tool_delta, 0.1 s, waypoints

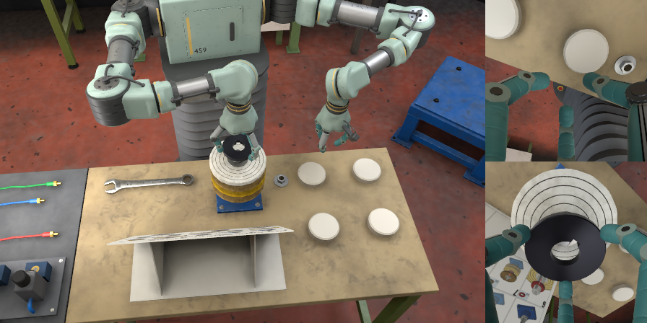R -6 894 716, 0 100 0, 98 0 21, 83, tips 0 -50 146, 43 24 146, -43 24 146. L 258 987 803, 0 100 0, -52 0 -86, 41, tips 0 29 146, 25 -15 147, -25 -14 146. Base. Camera 1936, 0 80 59, 100 0 0

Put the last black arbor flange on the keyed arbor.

R501499508500500500485t500524495i466481489m535483489 L500500500500500500499t500500500i500500500m500500500 B500500500
